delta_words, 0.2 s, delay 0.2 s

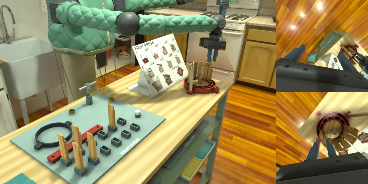R 433 445 1304, 0 100 0, -94 0 -35, 28. L 554 252 1600, 0 100 0, -16 0 -99, 110. Base. Camera 615, 0 45 89, 100 0 0

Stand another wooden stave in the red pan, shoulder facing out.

R left 48 up 73 near 53 ccw 3 L left 1 up 1 tipaway 0 B500500500
